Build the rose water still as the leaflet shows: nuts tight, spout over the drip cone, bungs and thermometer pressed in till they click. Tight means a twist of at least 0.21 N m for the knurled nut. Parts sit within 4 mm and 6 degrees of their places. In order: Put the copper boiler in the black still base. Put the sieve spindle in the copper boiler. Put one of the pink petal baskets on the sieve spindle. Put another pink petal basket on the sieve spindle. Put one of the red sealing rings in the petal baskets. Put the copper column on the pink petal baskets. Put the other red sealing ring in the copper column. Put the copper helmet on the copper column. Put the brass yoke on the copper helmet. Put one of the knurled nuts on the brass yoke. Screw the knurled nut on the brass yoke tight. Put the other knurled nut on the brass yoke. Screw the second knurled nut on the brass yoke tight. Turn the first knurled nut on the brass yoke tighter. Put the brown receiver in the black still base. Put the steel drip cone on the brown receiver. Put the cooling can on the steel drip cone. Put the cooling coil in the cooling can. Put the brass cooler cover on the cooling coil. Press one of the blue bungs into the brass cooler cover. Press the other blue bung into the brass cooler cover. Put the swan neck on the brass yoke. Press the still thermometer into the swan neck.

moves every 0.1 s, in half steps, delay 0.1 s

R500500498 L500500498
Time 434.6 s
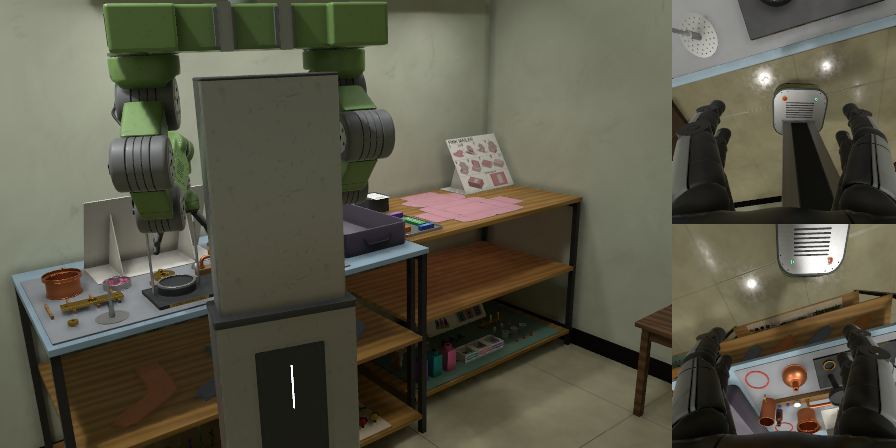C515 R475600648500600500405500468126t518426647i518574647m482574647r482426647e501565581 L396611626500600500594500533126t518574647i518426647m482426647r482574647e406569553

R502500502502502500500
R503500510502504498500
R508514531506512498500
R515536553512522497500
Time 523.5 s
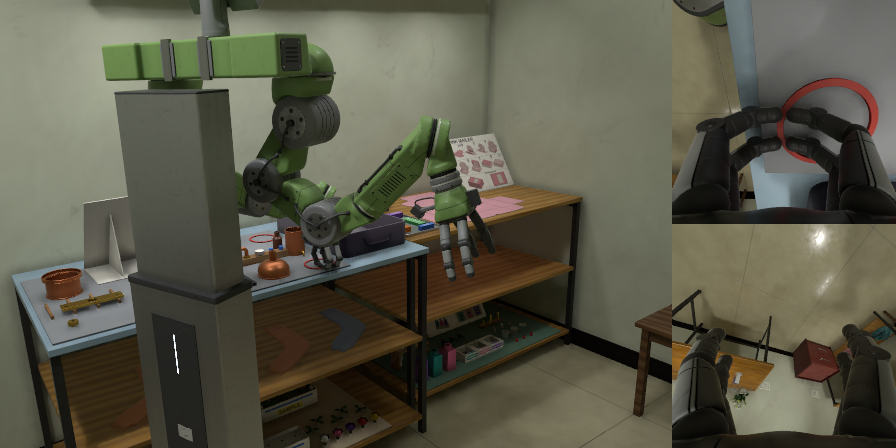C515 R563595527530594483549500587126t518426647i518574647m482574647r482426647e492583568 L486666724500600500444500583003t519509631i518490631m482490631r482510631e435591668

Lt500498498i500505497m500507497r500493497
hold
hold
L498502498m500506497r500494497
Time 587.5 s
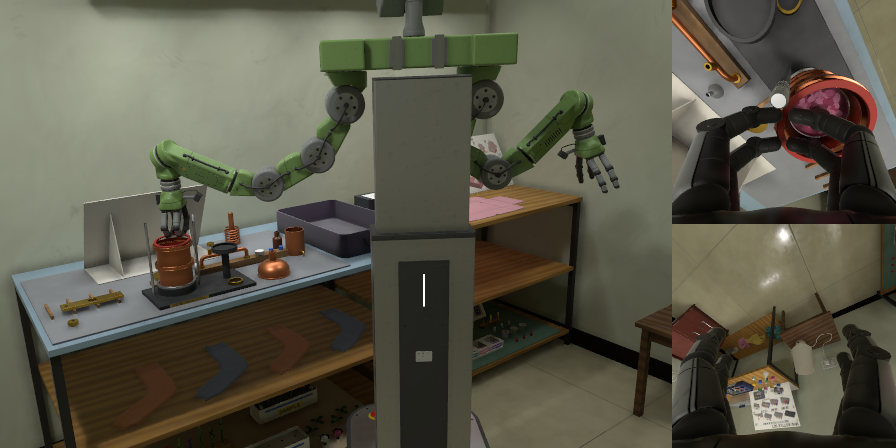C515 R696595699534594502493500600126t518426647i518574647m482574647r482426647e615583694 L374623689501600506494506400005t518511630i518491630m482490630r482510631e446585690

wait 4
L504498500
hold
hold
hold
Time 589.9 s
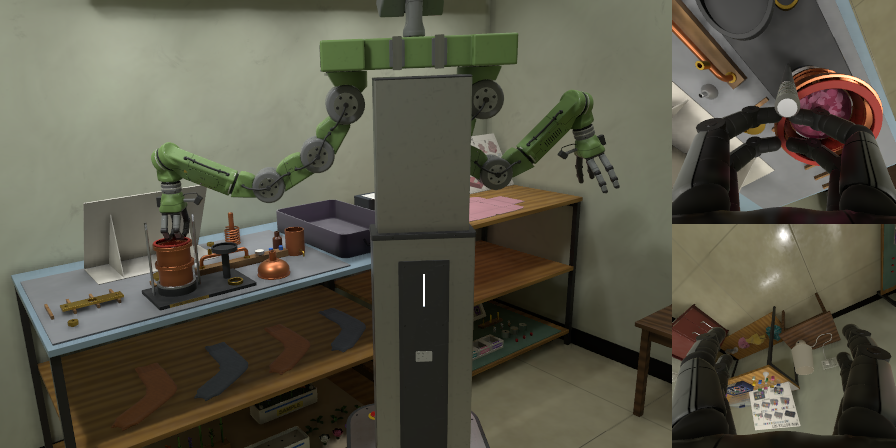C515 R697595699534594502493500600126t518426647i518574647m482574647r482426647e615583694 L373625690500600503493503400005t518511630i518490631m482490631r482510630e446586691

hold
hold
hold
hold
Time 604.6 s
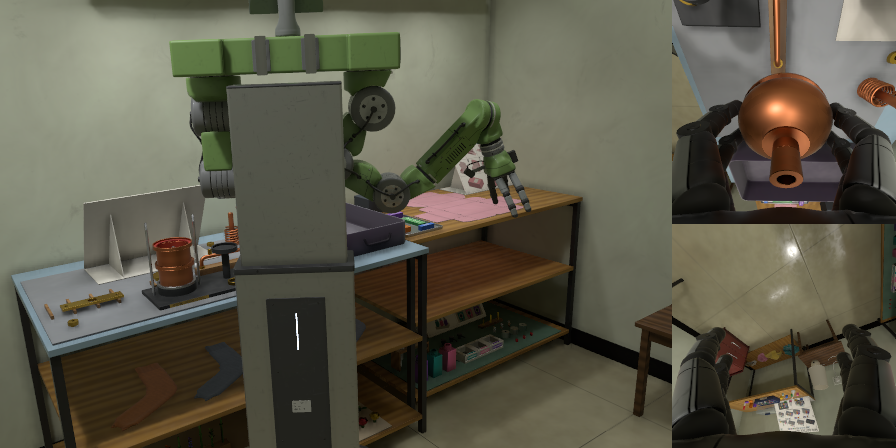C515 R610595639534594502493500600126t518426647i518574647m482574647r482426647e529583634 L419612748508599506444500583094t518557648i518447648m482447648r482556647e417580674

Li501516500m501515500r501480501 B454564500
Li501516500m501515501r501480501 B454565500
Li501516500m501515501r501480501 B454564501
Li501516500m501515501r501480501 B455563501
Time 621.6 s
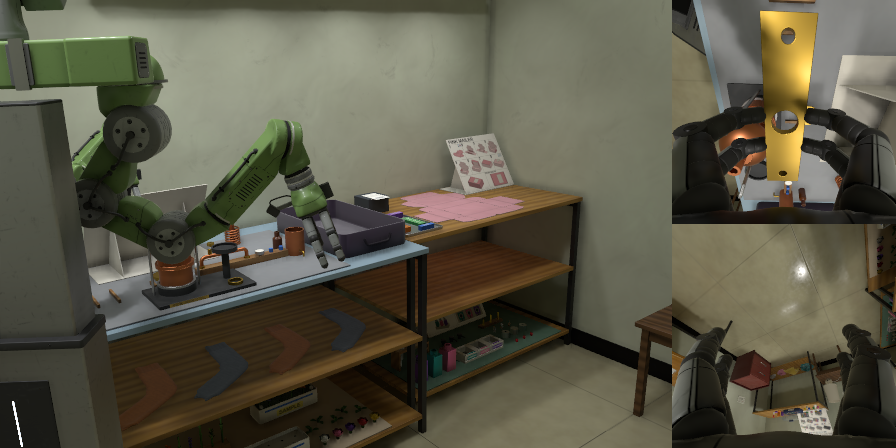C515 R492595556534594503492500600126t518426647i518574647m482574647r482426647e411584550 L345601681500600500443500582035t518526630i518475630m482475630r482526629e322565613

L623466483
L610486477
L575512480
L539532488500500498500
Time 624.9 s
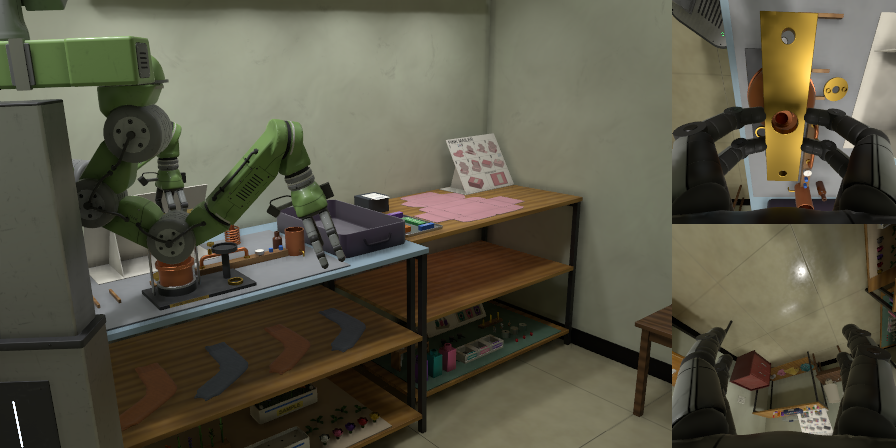C515 R493595556534594503492500600126t518426647i518574647m482574647r482426647e411584550 L374606680496600499443498582034t518526630i518475630m482475630r482526629e338563615

hold
hold
L498496496
hold
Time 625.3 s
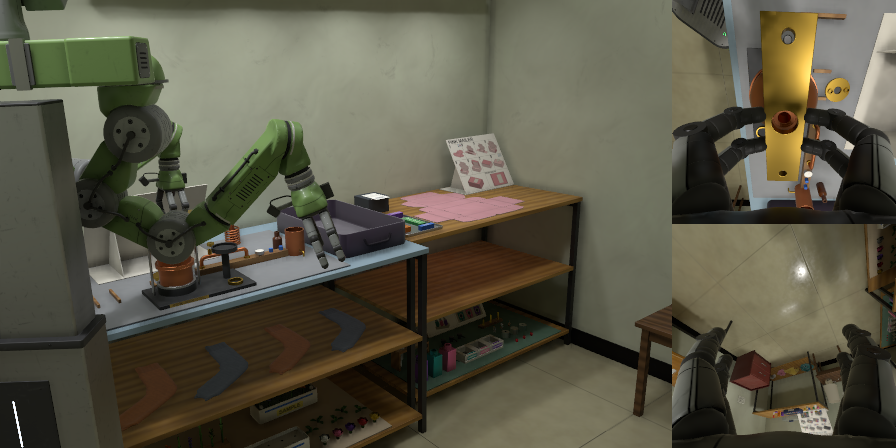C515 R493595556534594503492500600126t518426647i518574647m482574647r482426647e411584550 L374607679496600498442499582034t518526630i518475630m482475630r482526629e339562615

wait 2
L498496496500500498500
L496498496
L496502496502502498500
L496502496
L498504496500500500500
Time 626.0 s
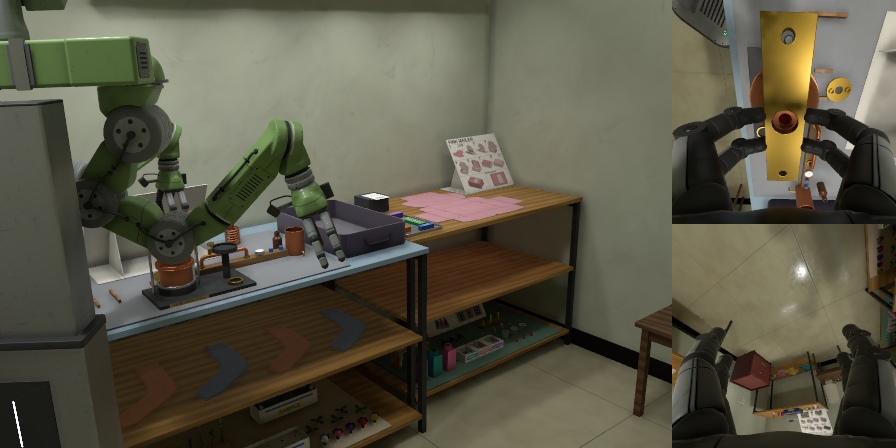C515 R493595556534594503492500600126t518426647i518574647m482574647r482426647e411584550 L374607679497600499443499582034t518526630i518475630m482475630r482526629e338563615

L498506498
L498508498
L498506498
L498506496
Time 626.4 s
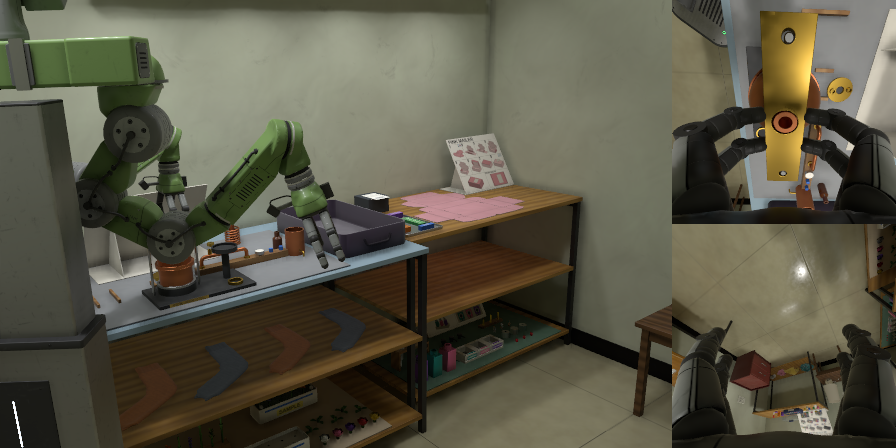C515 R493595556534594503492500600126t518426647i518574647m482574647r482426647e411584550 L374609679497600499443500582034t518526630i518475630m482475630r482526629e338564614

L498506498
L498506498
L498504498
L496506496
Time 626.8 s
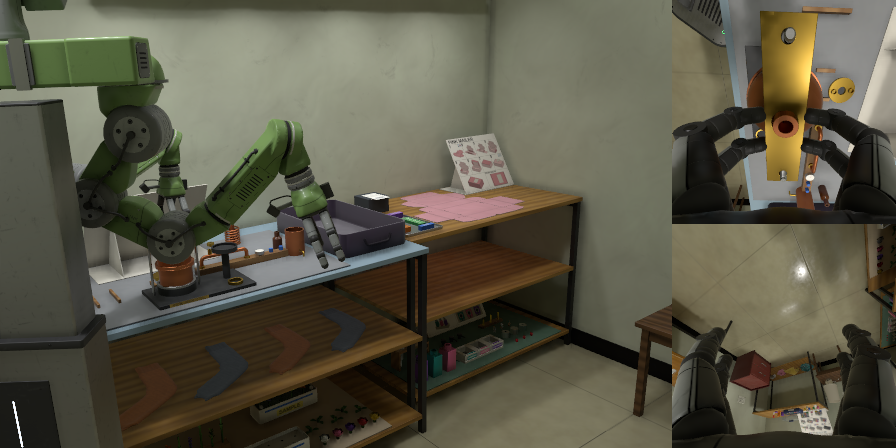C515 R492595556534594503492500600126t518426647i518574647m482574647r482426647e411584550 L375612679497600499443500582034t518526630i518475630m482475630r482526629e338565614

L496506496
L496506498
L498504498
L498502498
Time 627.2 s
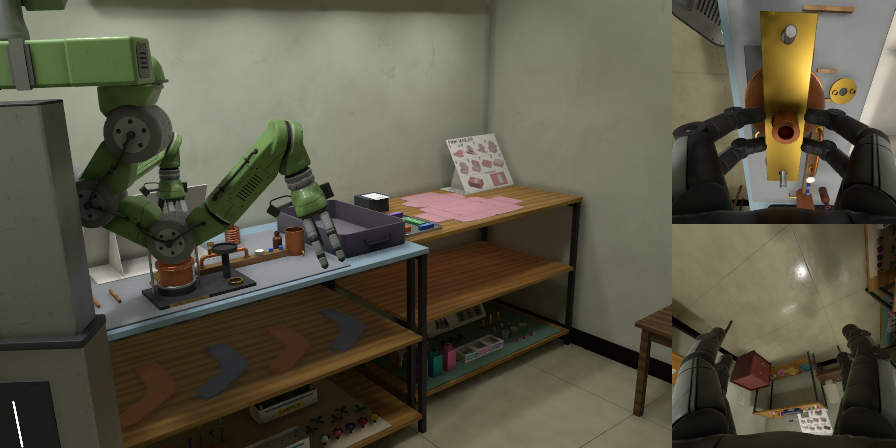C515 R492595556534594503492500600126t518426647i518574647m482574647r482426647e411584550 L374614679497600499443500582034t518526630i518475630m482475630r482526629e338566614

hold
L498496498
hold
hold
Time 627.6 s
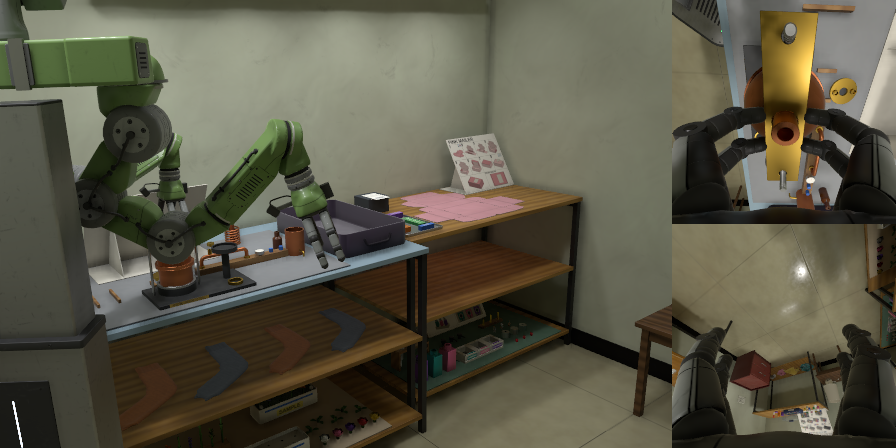C515 R492595556534594503492500600126t518426647i518574647m482574647r482426647e411584550 L374614679497600499443499582034t518526630i518475630m482475630r482526629e338566614

hold
hold
Lt500492496i500512494m500511496r500488496
L498498496t500494497i500509496m500508497r500491497
L496498496t500498499i500503499m500503499r500497499
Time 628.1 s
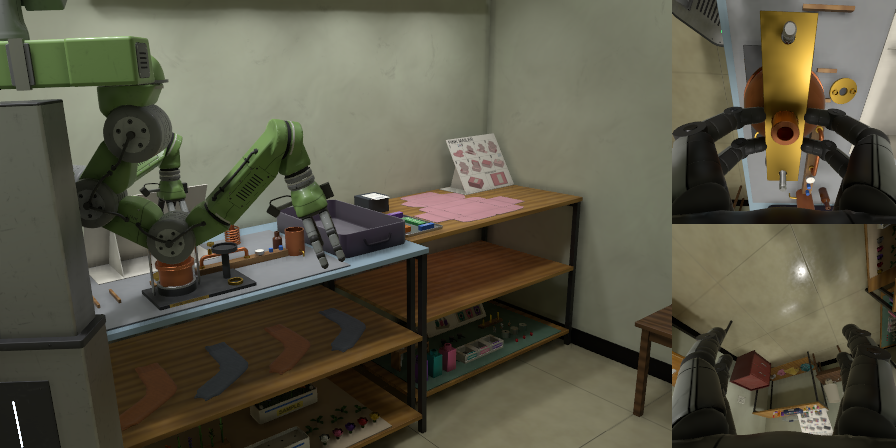C515 R492595556534594503492500600126t518426647i518574647m482574647r482426647e411584550 L374614679497600499443500582034t518526630i518475630m482475630r482526630e338566614

Lt500501500i500499500m500499500r500501500
Lt500501500i500499500m500499500
Lt500502500i500498500m500498500r500501500
Lt500503500i500498500m500498500r500502500
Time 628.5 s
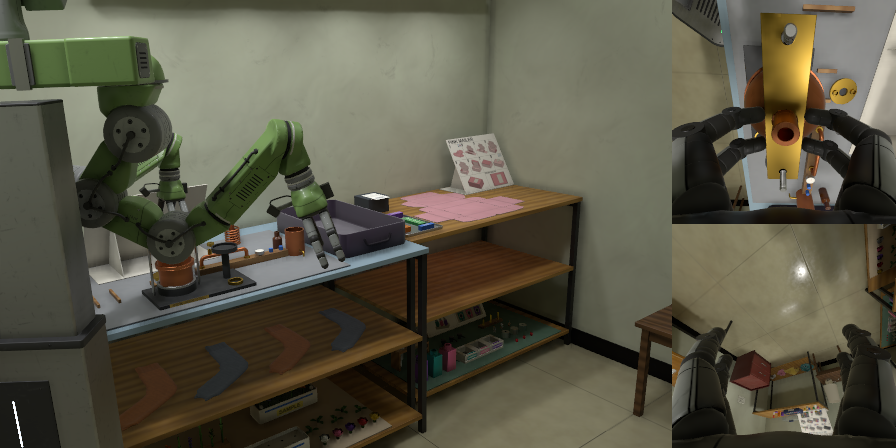C515 R493595556534594503492500600126t518426647i518574647m482574647r482426647e411584550 L374614679497600499443499582038t518527630i518473630m482473630r482527630e338566614

L498494498t500506501i500494501m500494501r500506502
L498482498t500505502i500494502
L498470498t500503502m500496502
L498464498i500498501m500498501r500501500
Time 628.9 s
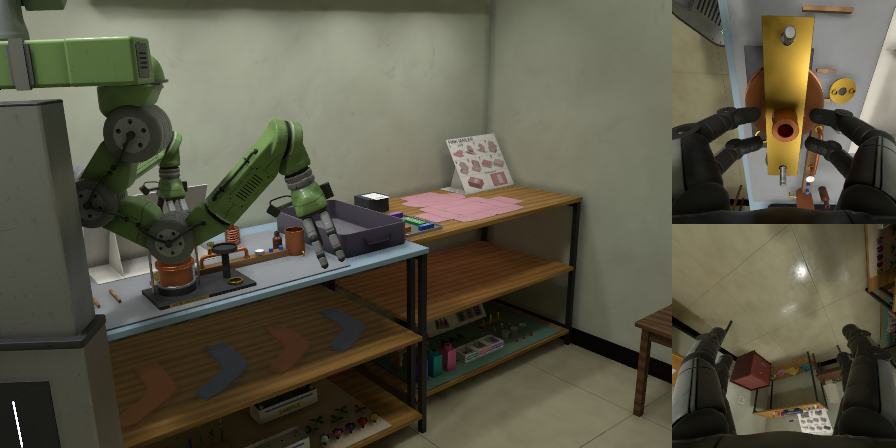C515 R492595556534594503492500600126t518426647i518574647m482574647r482426647e411584550 L374612679497600499443499582049t518533632i518468631m482468631r482532632e338566614

L498468498
L498480498
hold
hold
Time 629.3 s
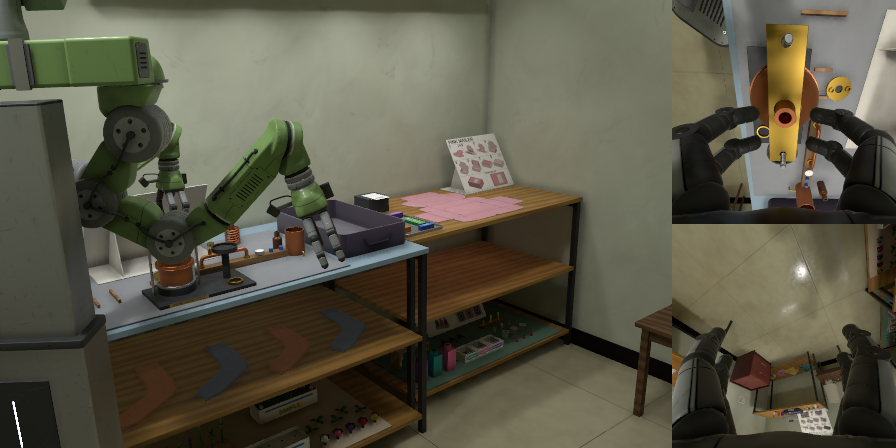C515 R492595556534594503492500600126t518426647i518574647m482574647r482426647e411584550 L375607679497600499443499582050t518533632i518467632m482467632r482533632e338563615

hold
Lt500502502i500498503m500498503r500502503
Lt500510509i500488510m500488510r500512510
Lt500526515i500473515m500473515r500527515
Lt500535512i500465512m500465512r500535512
Lt500529505i500476506m500476506r500524506
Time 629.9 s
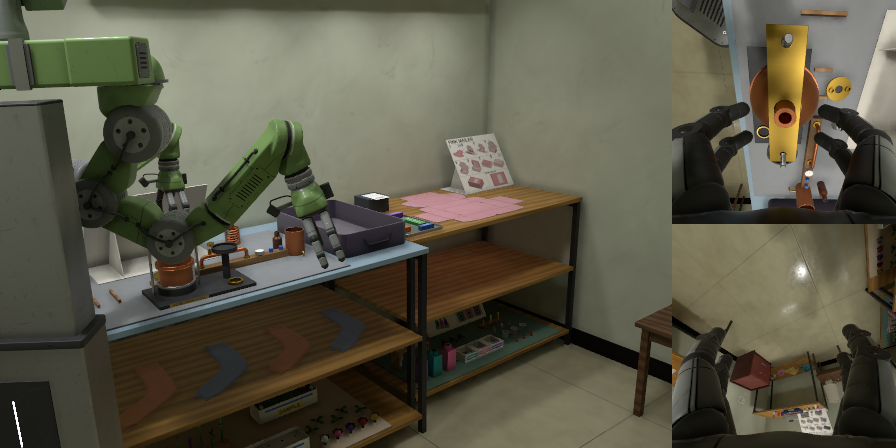C515 R492595556534594503492500600126t518426647i518574647m482574647r482426647e411584550 L374607679497600499443499582086t518551645i518448645m482448645r482552644e338563615

Li500485500m500485500r500516500
Lt500506499i500494499m500494499
hold
Lt501500500i500500499m500500499r500499500
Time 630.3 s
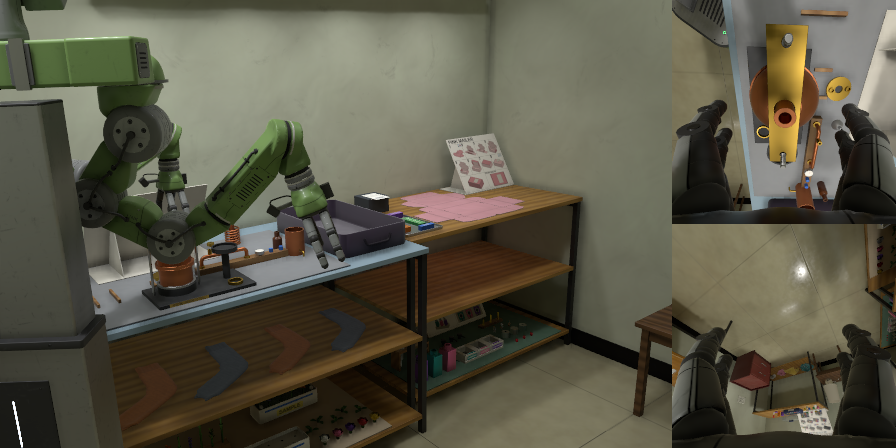C515 R492595556534594503492500600126t518426647i518574647m482574647r482426647e411584550 L374607679497600499443499582126t518574647i518427647m482427647r482574646e338563615

L496484498t500491500i500506500m500506500r500493500
L494466500t500487500i500512500m500512500r500488500
L496450496t500489500i500512500m500512500r500488500
L499446488t500492500i500511500m500511500r500489500
L514454465500502500500t500494500i500511500m500511500r500488500
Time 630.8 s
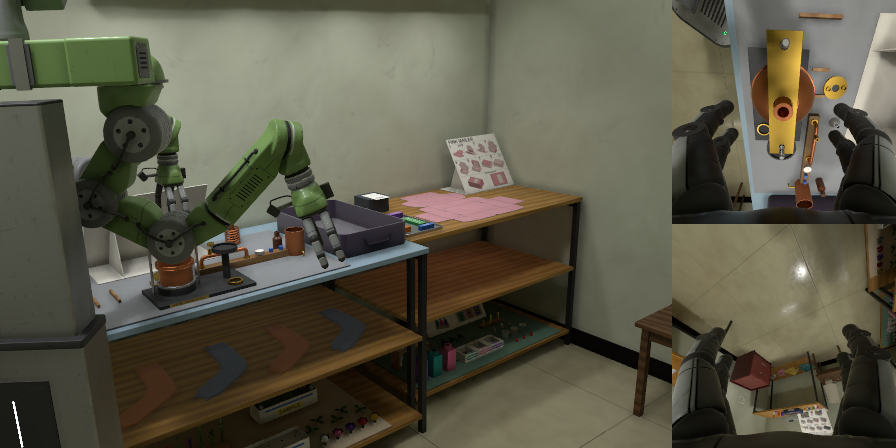C515 R492595556534594503492500600126t518426647i518574647m482574647r482426647e411584550 L374602679498600499443499582108t518562647i518438647m482437647r482563647e339560615

L532466438i500512500m500512500r500488500
L549484413500504500500t500495500i500511500m500511500r500488500
L558496399498506500500t500493500i500511500m500511500r500488500
L550512395498508500500t500492500i500512500m500512500r500488500
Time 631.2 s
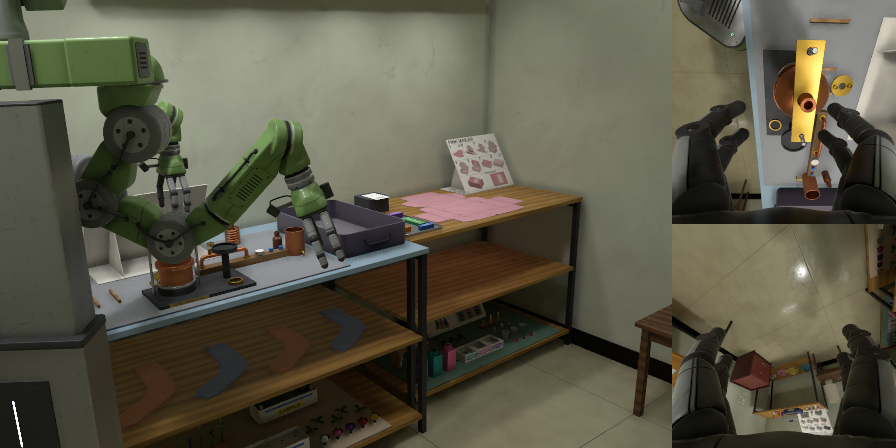C515 R492595556534594503492500600126t518426647i518574647m482574647r482426647e411584550 L380594669498600500444499583089t518556647i518451647m482451647r482549647e341559609

L532524400498512500500t500491500i500512500m500512500r500488500
L499542410498520500500t500491500i500512500m500512500r500488500
L463556418498528500500t500491500i500511500m500511500r500489500
L432570428498534500500t500492500i500505500m500505500r500495500
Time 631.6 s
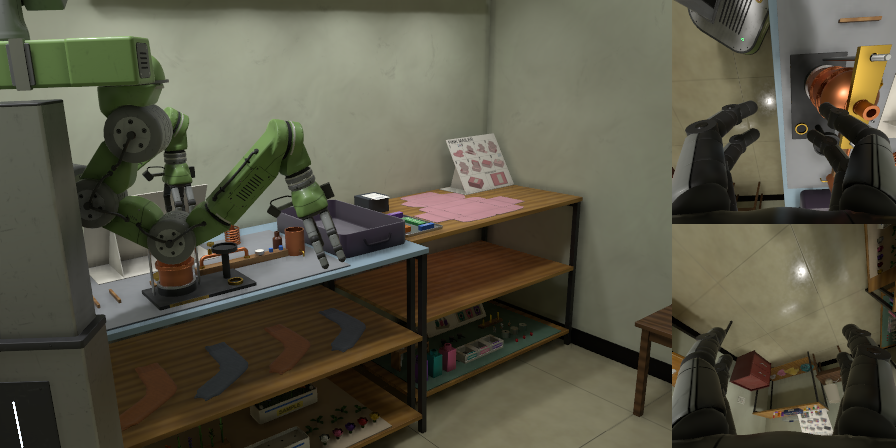C515 R493595556534594503492500600126t518426647i518574647m482574647r482426647e411584550 L388599649498600500452499587065t518545647i518464647m482464647r482535647e341564595

L414578439498538500500t500489500i500505500m500505500r500496500
L407582446498538500500t500488500
L407584452498536500500t500496499i500508498m500508498r500492498
L400584460498534500500t500498500i500501500m500501500r500499500
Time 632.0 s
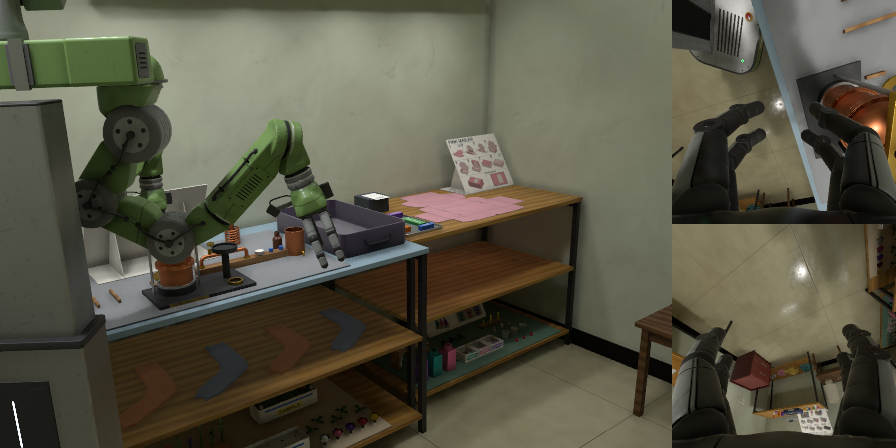C515 R492595556534594503492500600126t518426647i518574647m482574647r482426647e411584550 L372614636500600501475499597045t518533647i518471647m482471647r482529647e326578580

L394580466498532500500t500497499i500503499m500503499r500497499
L388574471498528500500t500497500i500497501m500498501r500503501
L383568477500524500500
L381564479500522502500
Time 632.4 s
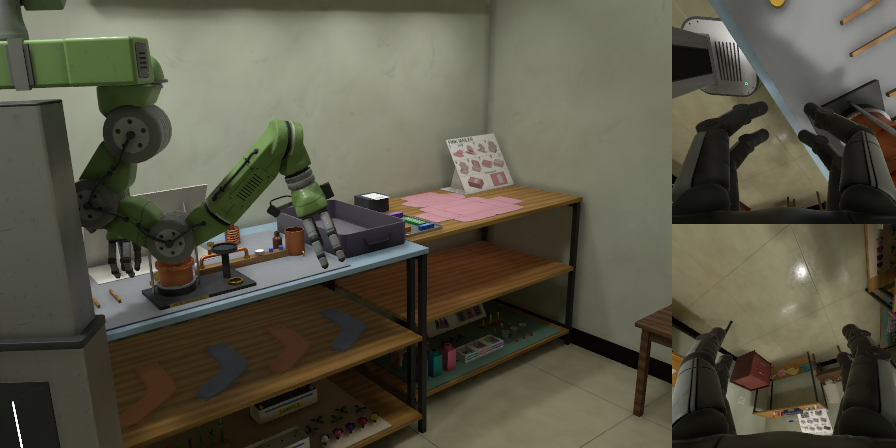C515 R493595556534594503492500600126t518426647i518574647m482574647r482426647e411584550 L351630629501600500497500600038t518529646i518474646m482474646r482526646e312590567

L383562479500520502500i500499500m500499500
L391558479500518502500
L403550484500514500500
L429540488500510502500
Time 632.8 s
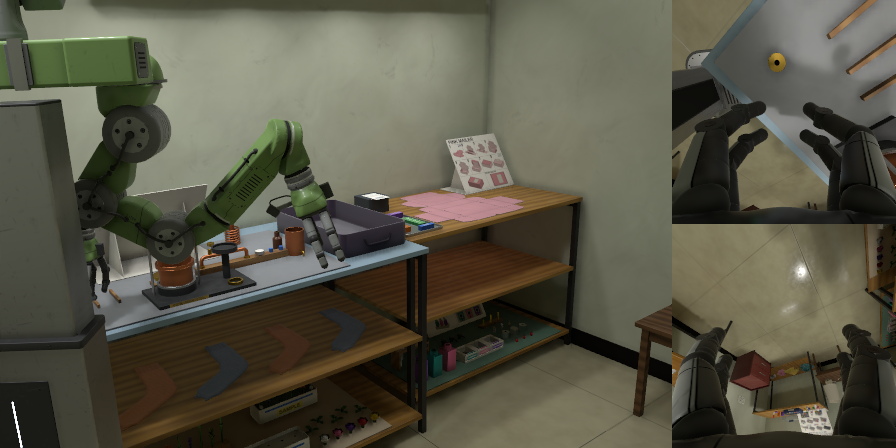C515 R492595556534594503492500600126t518426647i518574647m482574647r482426647e411584550 L328643625501600500512500599040t518528647i518472647m482473647r482528647e302595554

L460534492500506502500
L484522495
hold
L498500500
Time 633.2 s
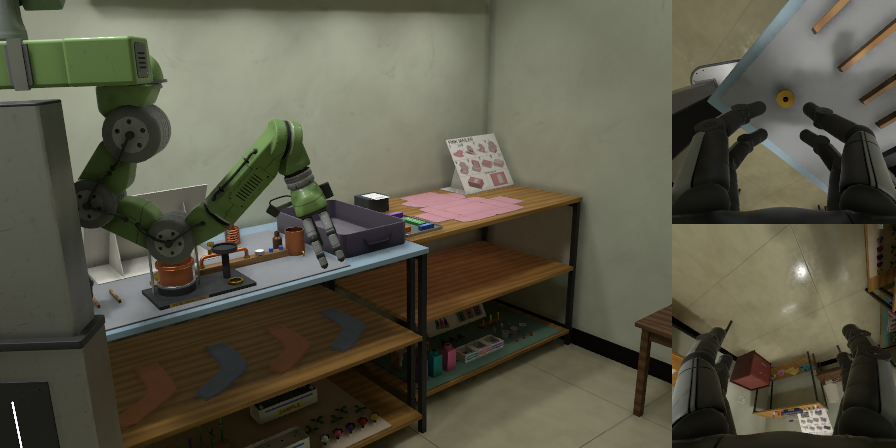C515 R492595556534594503492500600126t518426647i518574647m482574647r482426647e411584550 L318650623501600499517500599040t518528647i518472647m482472647r482528647e301597549

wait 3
Le498444492
L500500500
L500502502
Le500444494
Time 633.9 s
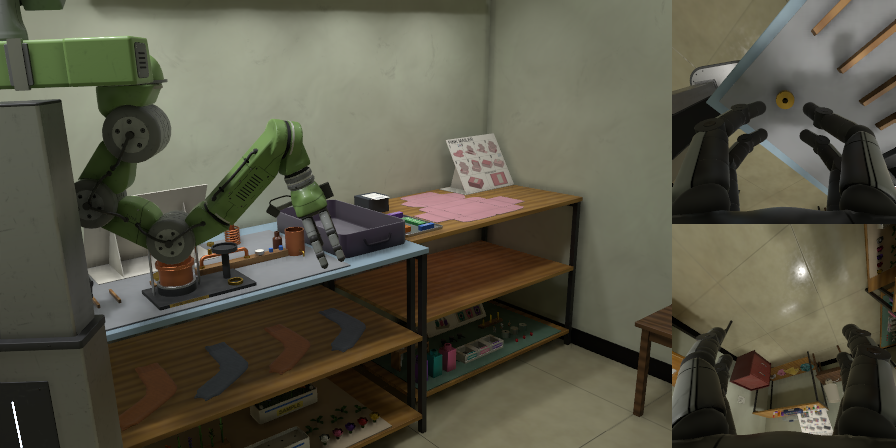C515 R492595556534594503492500600126t518426647i518574647m482574647r482426647e411584550 L318650623500600500517500599040t518528647i518472647m482472647r482528647e301597549

hold
Le496444492
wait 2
L500502498
L506522498502502500500
L512542499
L510554497
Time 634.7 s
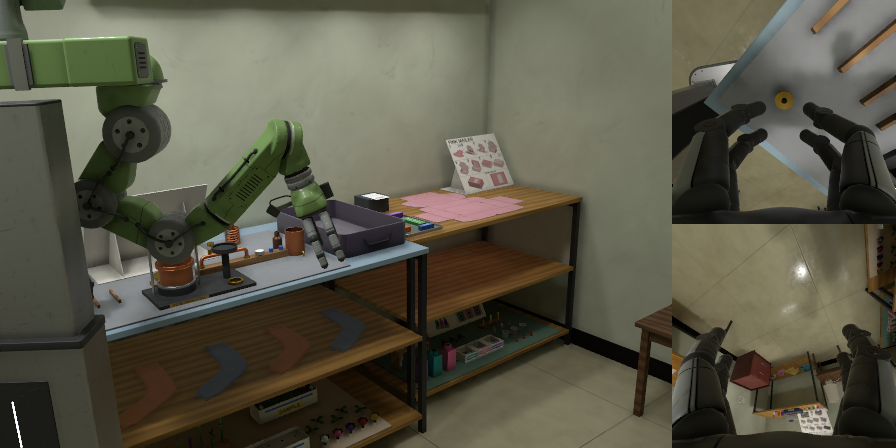C515 R492595556534594503492500600126t518426647i518574647m482574647r482426647e411584550 L318652623500600500517500598040t518528647i518472647m482472647r482528647e301598549

L504550498
L500532498
hold
L498502498
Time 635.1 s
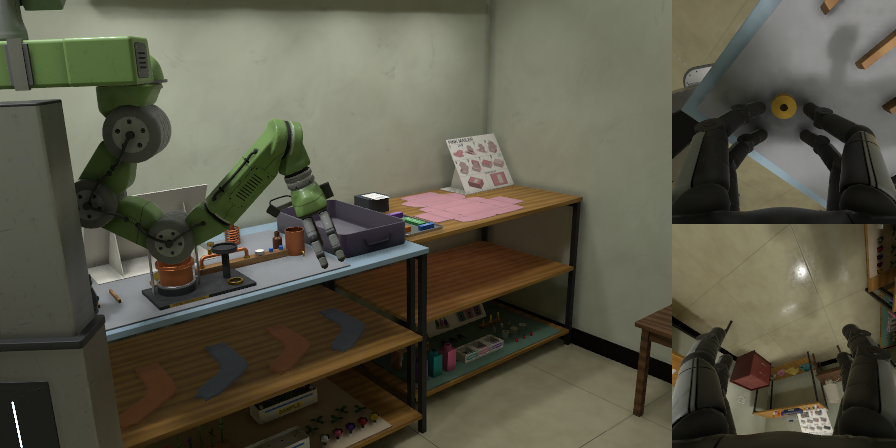C515 R492595556534594503492500600126t518426647i518574647m482574647r482426647e411584550 L320662623500600500518500598040t518528647i518472647m482472647r482528647e301601549

hold
hold
L496502498t500495500i500505500m500505500r500495500
L494502498500498500500
L494500498500500500500t500495500r500495500
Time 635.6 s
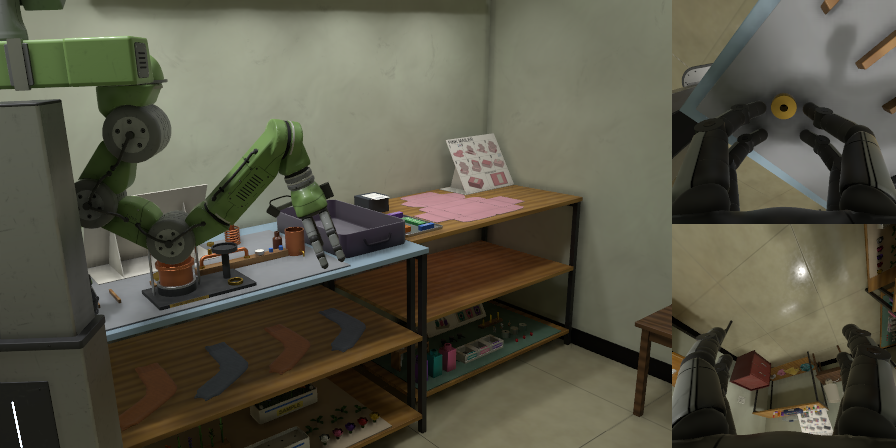C515 R492595556534594503492500600126t518426647i518574647m482574647r482426647e411584550 L320662623500600501518499598039t518527647i518472646m482473646r482528647e300601548

Lt500495500i500505500m500505500r500495500
Lt500495500i500505500m500505500r500495500
L500500500t500495500m500505500r500495500
Lt500495500i500505500m500505500r500495500
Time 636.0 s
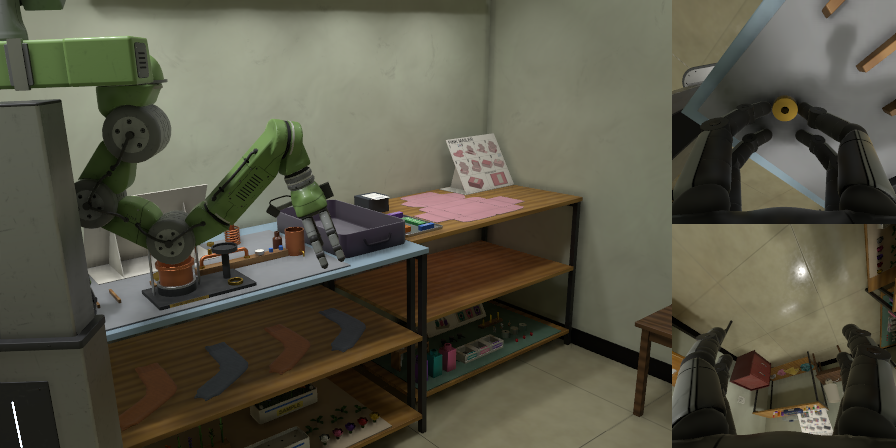C515 R492595556534594503492500600126t518426647i518574647m482574647r482426647e411584550 L319662623500600501518499598026t518521647i518479646m482479646r482522647e300601548

Lt500501500i500499500m500505500r500495500
Lt500501500m500505500r500495500
Lm500505500r500495500
Lm500505500r500495500
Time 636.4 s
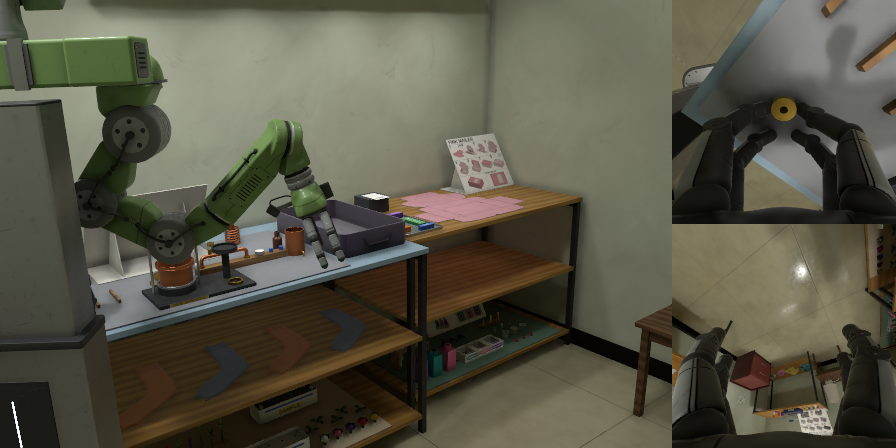C515 R492595556534594503492500600126t518426647i518574647m482574647r482426647e411584550 L319662623500600500518500598025t518520647i518479647m482485647r482516647e300601548

Lm500505500r500495500
L500500498500498500500m500505500r500495500
Lm500505500r500495500
L500500498500500500500m500505500r500495500
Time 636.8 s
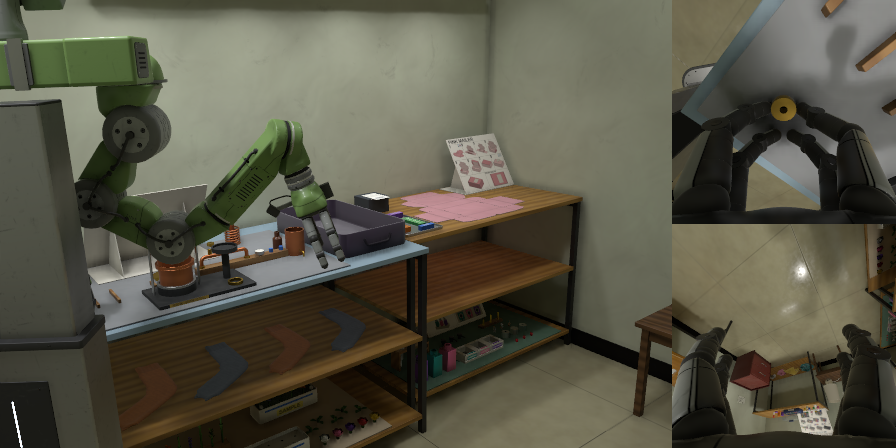C515 R492595556534594503492500600126t518426647i518574647m482574647r482426647e411584550 L319662623500600501517499598025t518520647i518478647m482490647r482511647e300601548

L498500500t500499500m500502500r500497500
Lt500494498i500507498m500506497r500494497
Lt500489497i500514496m500512494r500488494
Lt500487495i500518494m500516491r500484491
Lm500515492
hold
L498498498r500485493
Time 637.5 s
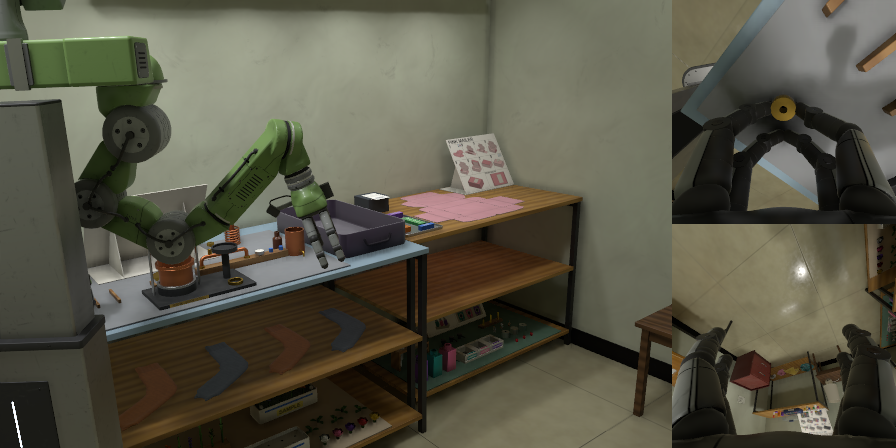C515 R492595556534594503492500600126t518426647i518574647m482574647r482426647e411584550 L319662623500600500517500598020t518517646i518480646m482495646r482506646e300601548

hold
hold
L500500498
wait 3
L498480500
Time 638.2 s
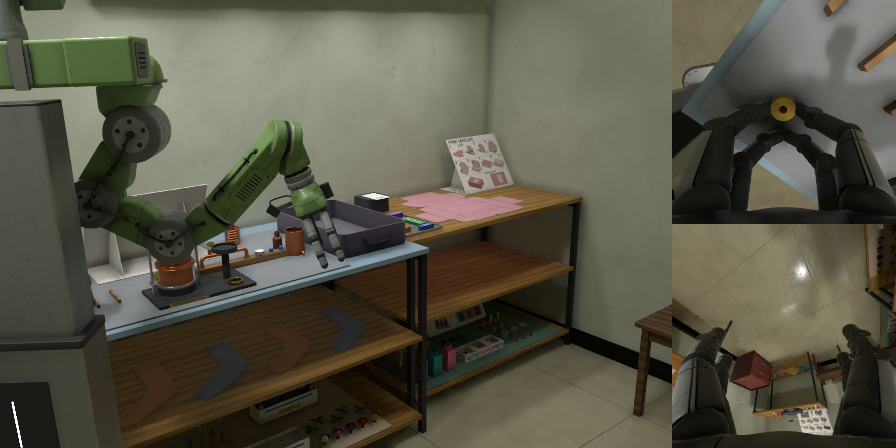C515 R492595556534594503492500600126t518426647i518574647m482574647r482426647e411584550 L319662623500600500517500598020t518517646i518480646m482495646r482506646e300601548

L498458500500498500500
L504436506502482500500
L511426513502462498500
L523424525502436498500
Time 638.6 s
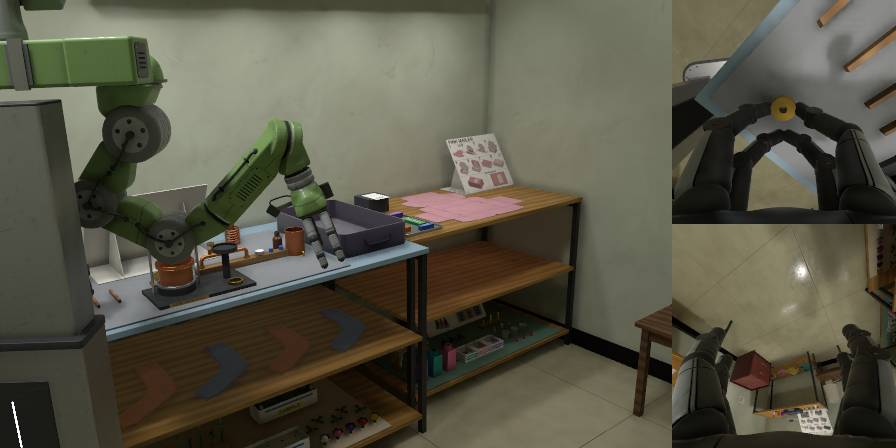C515 R492595556534594503492500600126t518426647i518574647m482574647r482426647e411584550 L320652624500600502509498600020t518517646i518480646m482495646r482506646e300599548

L532426534500414498500
L538432536500400496500
L540434534502396496500
L540438530500394496500e519482549
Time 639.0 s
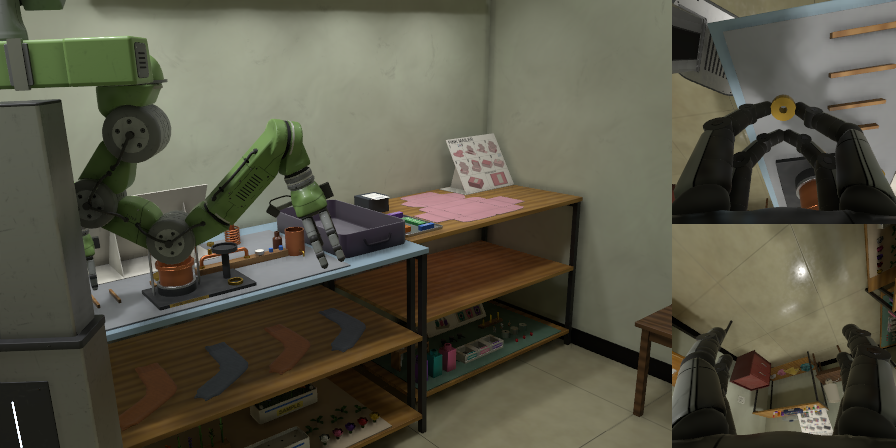C515 R492595556534594503492500600126t518426647i518574647m482574647r482426647e411584550 L327638630501600503450498586020t518517646i518480646m482495646r482506646e303597557

L542438531500394494500
L542436533498396494500
L544436535496396496500
L544434539496396496500
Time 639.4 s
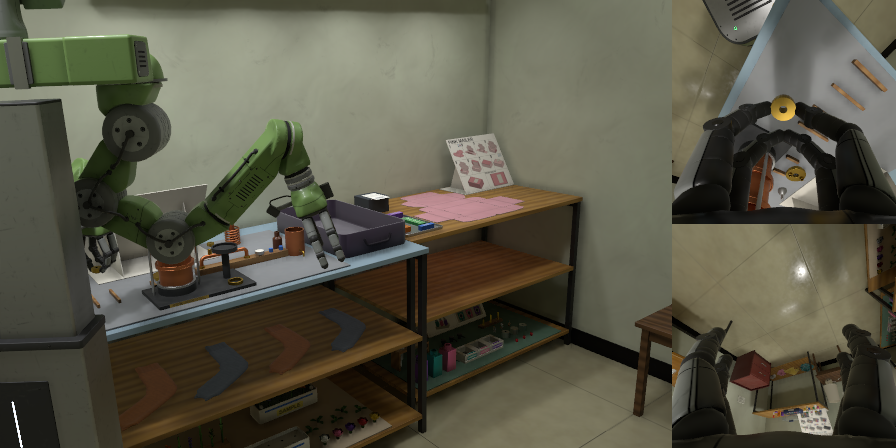C515 R492595556534594503492500600126t518426647i518574647m482574647r482426647e411584550 L336625637501600504404500529020t518517646i518480646m482495646r482506646e308593567

L542434541496394498500
L538434542496396498500
L533434544498396498500
L529438546498394498500
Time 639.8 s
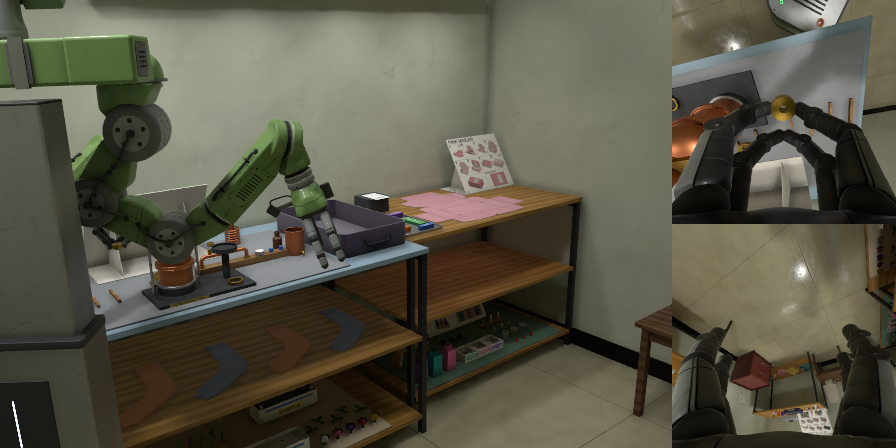C515 R492595556534594503492500600126t518426647i518574647m482574647r482426647e411584550 L344611646500600501410501456020t518517646i518480646m482495646r482506646e314580579

L525442548498394498500
L521442553498394498500
L519442557500396500500
L515450555500402500500
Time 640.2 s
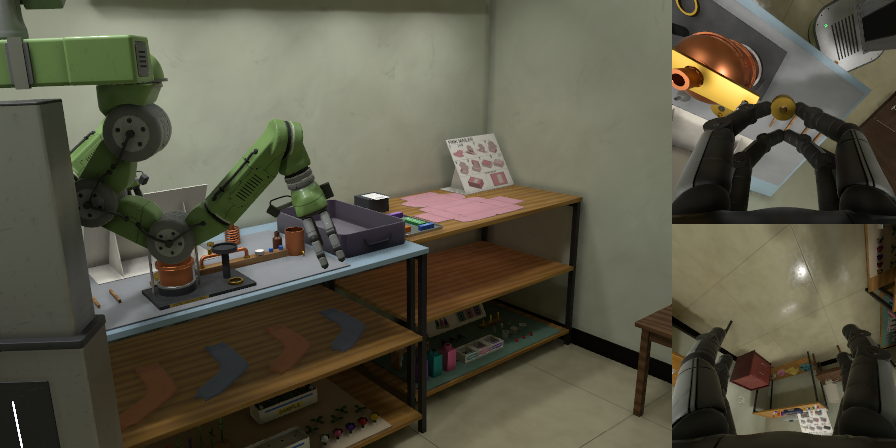C515 R492595556534594503492500600126t518426647i518574647m482574647r482426647e411584550 L350599657500600499465499406020t518517646i518480646m482495646r482506646e319566590

L513462547500414500500
L508488533500438500500
L503512520502462500500
L500536508502482498500
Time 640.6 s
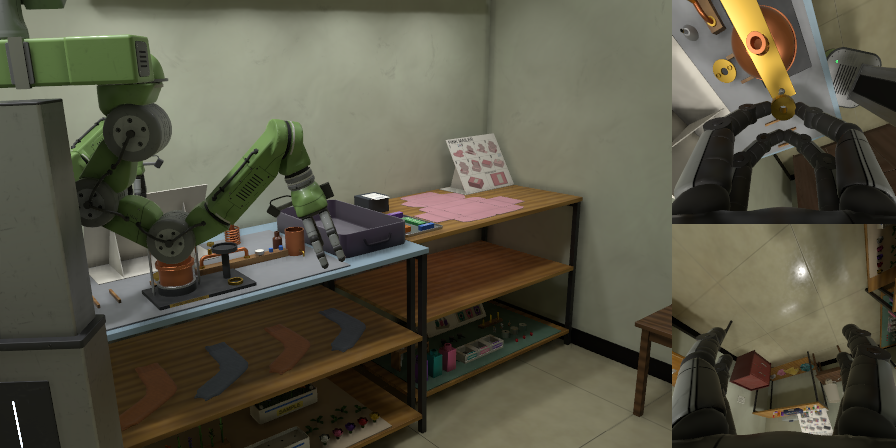C515 R493595556534594503492500600126t518426647i518574647m482574647r482426647e411584550 L353594667499600498518498402020t518517646i518480646m482495646r482506646e323558601

L498540502502494498500
L496528498
hold
hold
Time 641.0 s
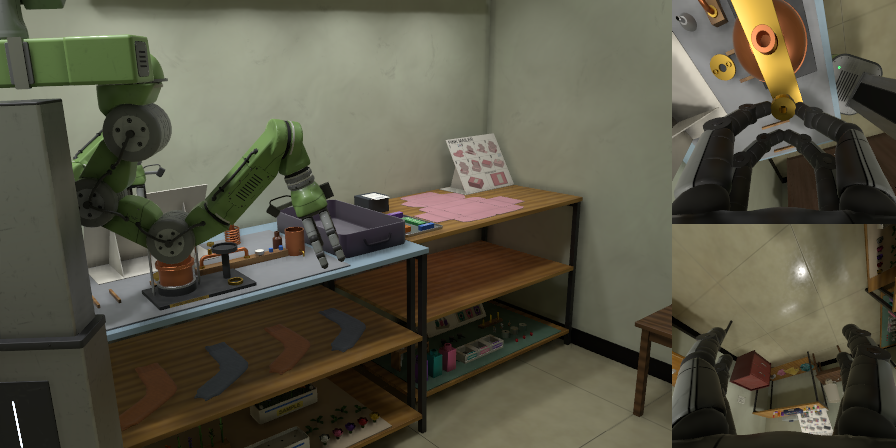C515 R492595556534594503492500600126t518426647i518574647m482574647r482426647e411584550 L352601668500600499523499403020t518517646i518480646m482495646r482506646e324565602

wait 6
Le495470488
L496498496
hold
hold
hold
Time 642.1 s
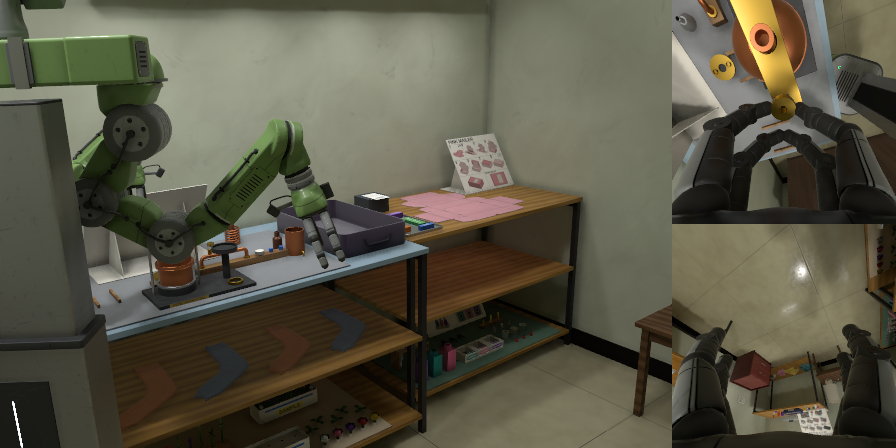C515 R492595556534594503492500600126t518426647i518574647m482574647r482426647e411584550 L352601667500600499523499403020t518517646i518480646m482495646r482506646e323565601

L500502494502500498500
L500504492
L498504492502500498500
hold
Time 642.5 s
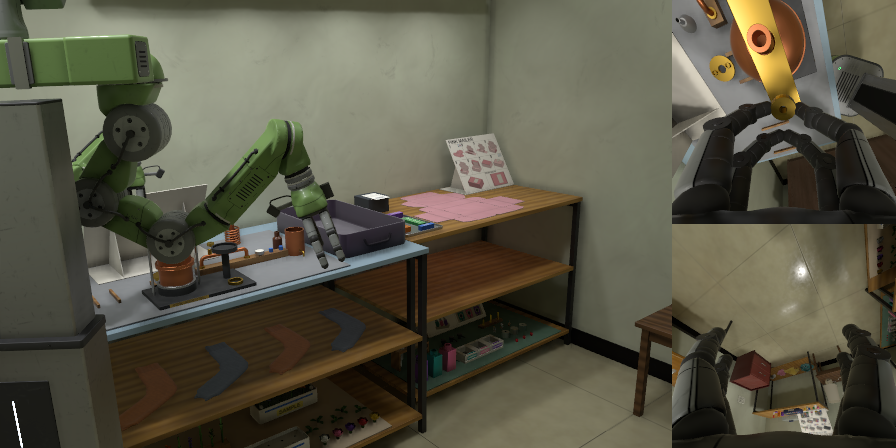C515 R492595556534594503492500600126t518426647i518574647m482574647r482426647e411584550 L353601667501600500523500403020t518517646i518480646m482495646r482506646e323566600

hold
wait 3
L498500500
L498502500e500494502
L498506498e500494500
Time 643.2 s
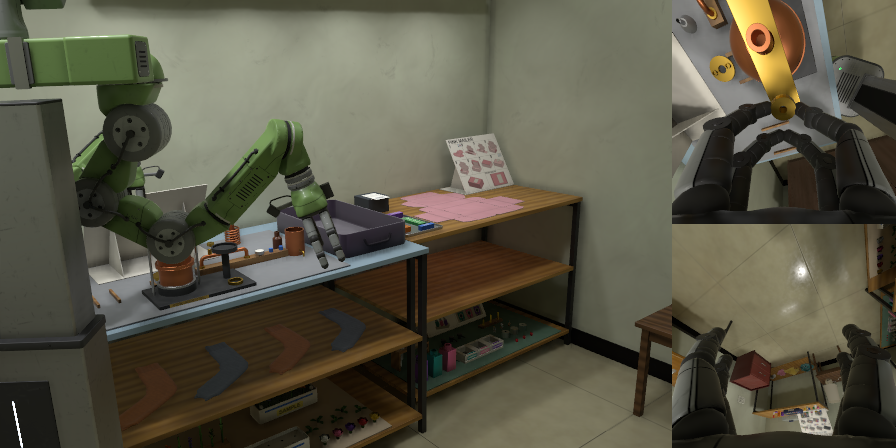C515 R492595556534594503492500600126t518426647i518574647m482574647r482426647e411584550 L353602666501600500523500403020t518517646i518480646m482495646r482506646e323567600

L498508496500500500500e500498500
L498508496e500506502
L498504498e500504502
hold
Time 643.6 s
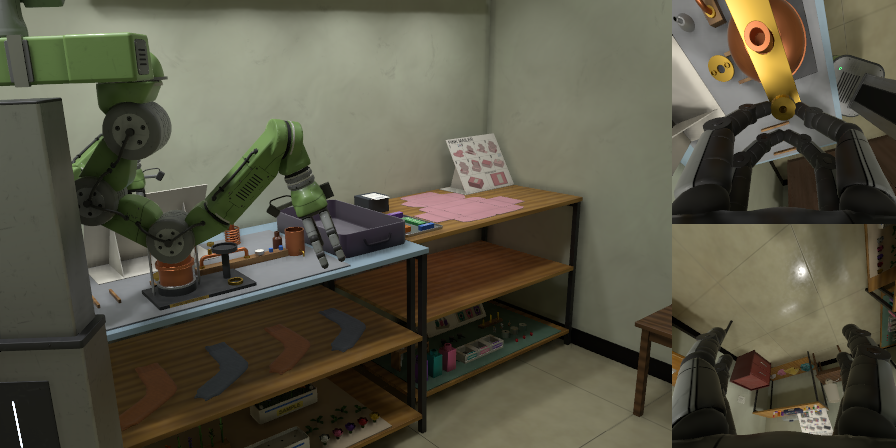C515 R493595556534594503492500600126t518426647i518574647m482574647r482426647e411584550 L353603666501600500523500403020t518517646i518480646m482495646r482506646e323567600

L498500498
hold
hold
L498512498
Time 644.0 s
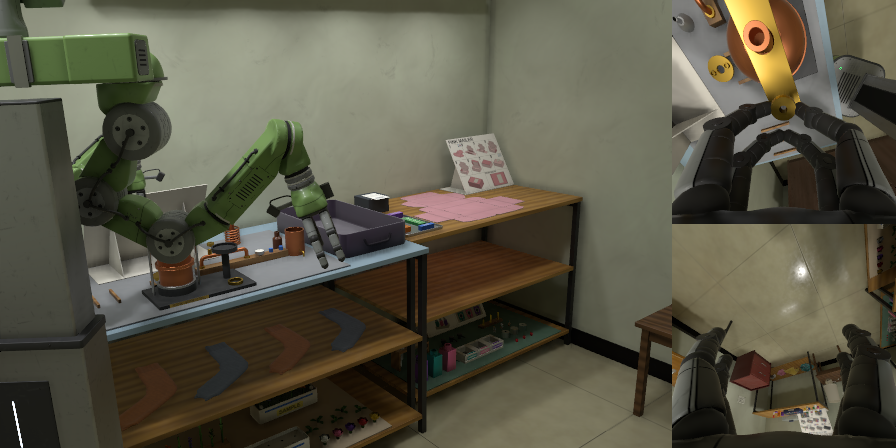C515 R492595556534594503492500600126t518426647i518574647m482574647r482426647e411584550 L353604667501600500523500403020t518517646i518480646m482495646r482506646e323567600

L498524498
L498520498
hold
hold
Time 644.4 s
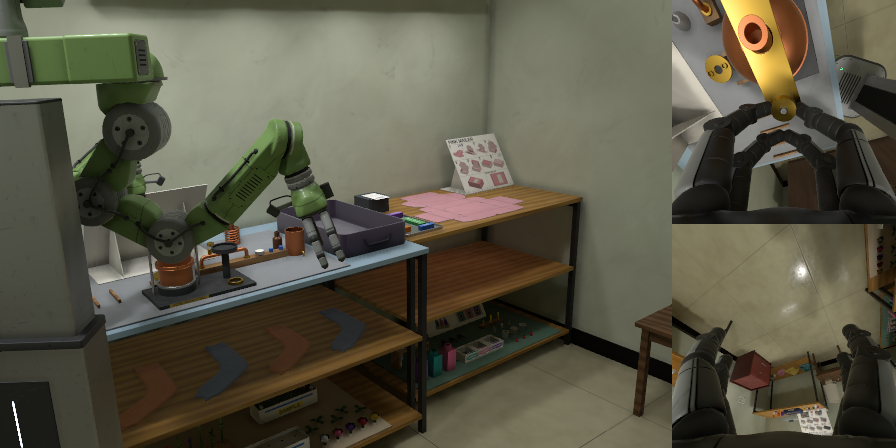C515 R492595556534594503492500600126t518426647i518574647m482574647r482426647e411583550 L353607667501600500523500403020t518517646i518481646m482495646r482506646e323570599

hold
L498502502500522500500
L498502506500550500500
L497502512500582500500
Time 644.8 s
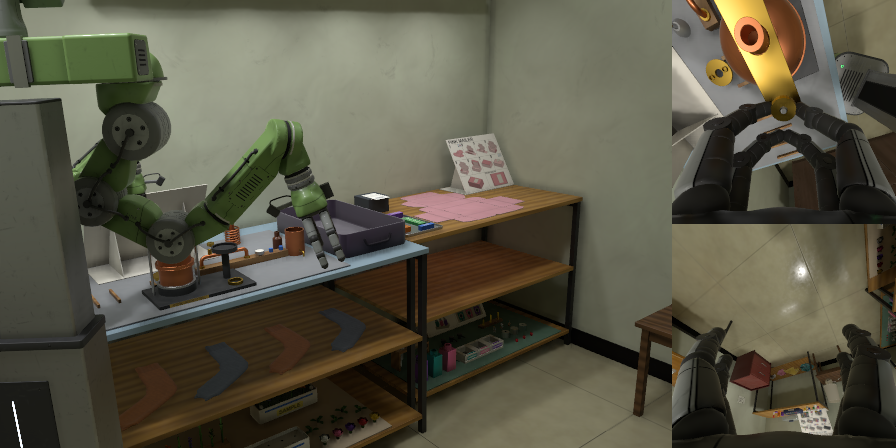C515 R492595556534594503492500600126t518426647i518574647m482574647r482426647e411584550 L352607667501600500514500401020t518517646i518481646m482495646r482506646e323570600

L501502516500604500500
L505502516500616502500
L509500515500620502500
Re500502500 L513500513500620500500e510464509
